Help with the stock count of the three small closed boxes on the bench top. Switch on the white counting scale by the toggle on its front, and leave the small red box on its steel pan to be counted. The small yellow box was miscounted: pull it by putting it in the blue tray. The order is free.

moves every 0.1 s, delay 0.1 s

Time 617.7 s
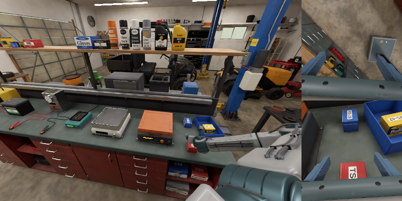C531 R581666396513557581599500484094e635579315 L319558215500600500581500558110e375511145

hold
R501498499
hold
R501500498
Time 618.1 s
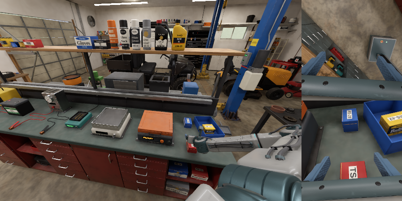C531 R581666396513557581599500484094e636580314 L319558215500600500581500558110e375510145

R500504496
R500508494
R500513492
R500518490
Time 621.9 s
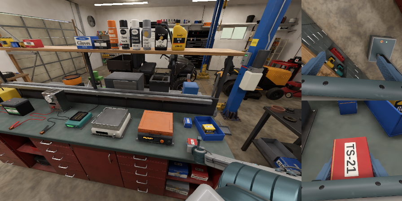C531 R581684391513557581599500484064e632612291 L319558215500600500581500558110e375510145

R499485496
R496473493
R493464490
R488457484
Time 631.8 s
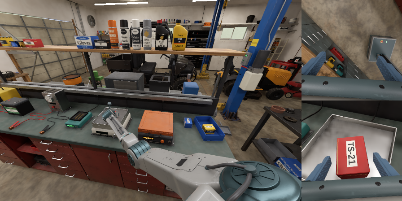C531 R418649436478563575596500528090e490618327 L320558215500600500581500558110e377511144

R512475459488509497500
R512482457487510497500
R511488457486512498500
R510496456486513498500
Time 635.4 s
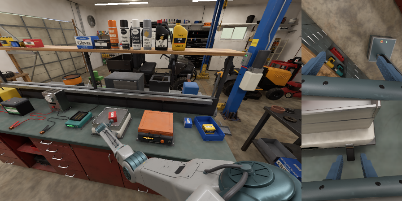C531 R425683403507591542599500484037e486624316 L320558215500600500581500558110e377511144

hold
hold
R501499500
hold
hold
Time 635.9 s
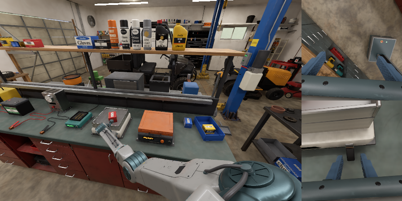C531 R425683403507591542599500484037e486624317 L320558215500600500581500558110e377511144

hold
R501498501500500500496
hold
hold
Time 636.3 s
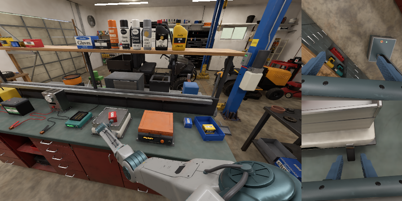C531 R425683403507591542599500484037e486623317 L320558215500600500581500558110e377511144

R501499500500500501496
hold
R501499499500500500496
R501498499500500500500
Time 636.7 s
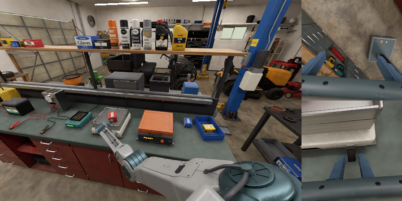C531 R425683403507591542599500484029e486623317 L320558215500600500581500558110e377511144

R501498499500500500496
hold
R502498500500500500496
hold
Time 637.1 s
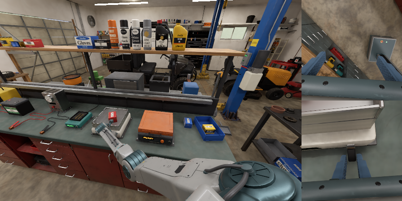C531 R425683403507591542599500484021e486623317 L320558215500600500581500558110e377511144

R502498500500500500496
hold
R501499500500500500496
hold
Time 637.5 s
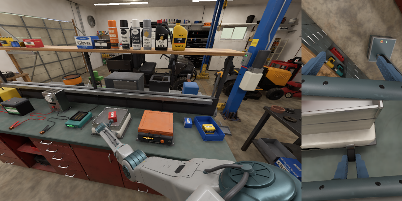C531 R425683403507591542599500484016e486623317 L320558215500600500581500558110e376511144

hold
hold
R501498500
R501497499
R501496499
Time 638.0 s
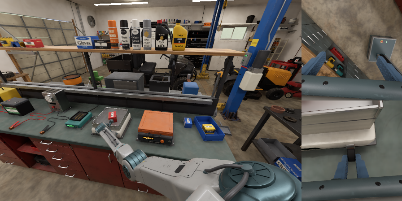C531 R425683404507591542599500484016e485622318 L320558215500600500581500558110e376511145

R501494498
R501493498
R501491498
R501490498
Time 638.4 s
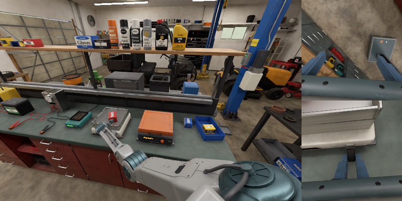C531 R425682403507591541599500484016e486623316 L320558215500600500581500558110e377511144

R501490498
R501490499
R501491499
R501491500
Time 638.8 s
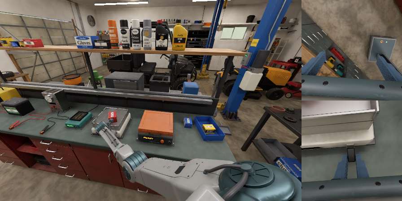C531 R425680403507591541599500484016e486623316 L320558215500600500581500558110e377511144

R501491500
R501491500
R501492501
R501493501
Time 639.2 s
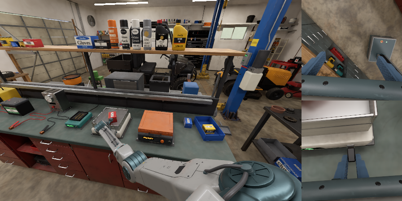C531 R425679403507591541599499484016e486623316 L320558215500600500581500558110e376511144

R501494501
R501494501
hold
hold
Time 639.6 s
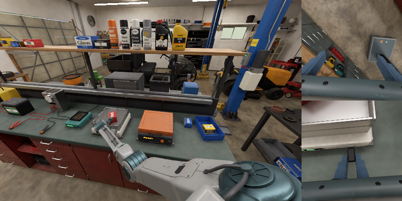C531 R425678403507591541599499484016e485623317 L320558215500600500581500558110e376511144

hold
hold
R501498499500500500500
hold
hold
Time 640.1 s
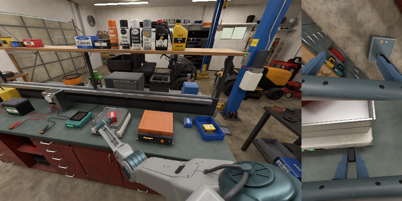C531 R425677403507591541599499484016e485623317 L320558215500600500581500558110e376511144

hold
R501499499500500500524
hold
hold
hold
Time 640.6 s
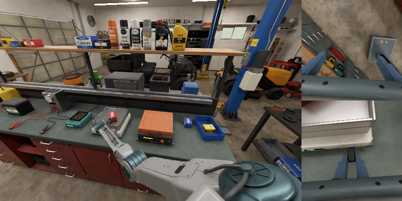C531 R425677403507591541599499484016e485623317 L320558215500600500581500558110e376511144

hold
hold
R503496499501500500507
R503490497
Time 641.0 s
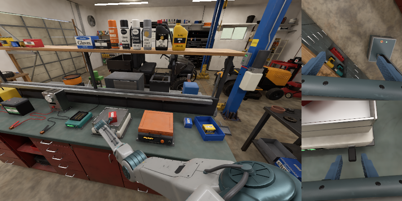C531 R425677403507591541599499484040e486623317 L320559215500600500581500558110e377511144

R503482494501500501513
R505473490
R508466486500499500514
R513460482
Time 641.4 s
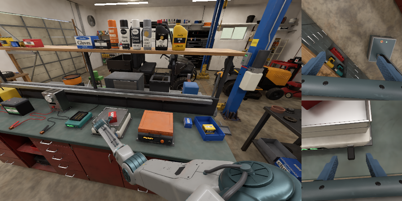C531 R425673402507591542599500484060e486625314 L320558215500600500581500558110e377511144

R518456480500498500511
R523456480500498500500
R527456480500497500509
R530458481500497500500
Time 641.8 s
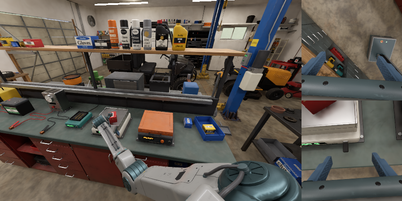C531 R430660396506591542599500486085e487630308 L320558215500600500581500558110e377511144

R533460481500497500507
R535462481500497500500
R537463482500496499505
R537466483499496499500
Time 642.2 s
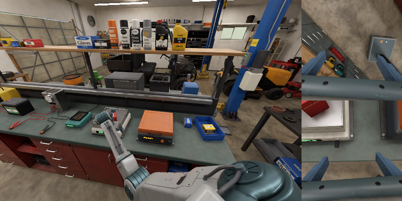C531 R439647390504590543599501490101e490635304 L320558215500600500581500558110e377511144

R535469485499496499503
R532474487
R527479489500497500500
R522484492
